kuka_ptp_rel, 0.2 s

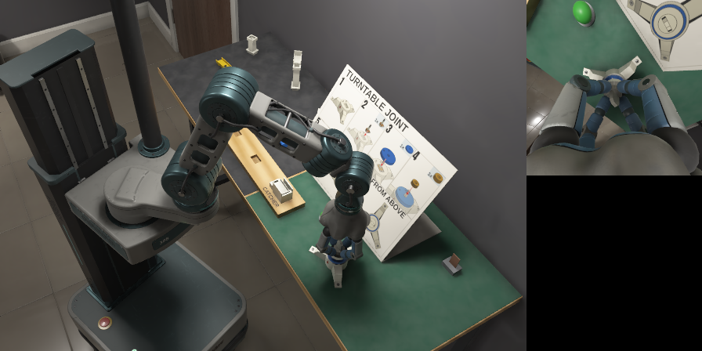R joints -28 3 15 110 0 56 42, 531 228 889, 0 0 -100, 95 -30 0, 22, tips 0 -20 157, 20 0 157, 0 21 157, -20 0 157. Torso joints 527. Base. Camera 853 -416 1959, -43 49 -76, 75 66 0

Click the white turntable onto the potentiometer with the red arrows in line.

PTP_REL {A1 0.01, A2 0.00, A3 0.42, A4 0.23, A5 0.00, A6 -0.65, A7 -0.01}
GRIP(6.8)
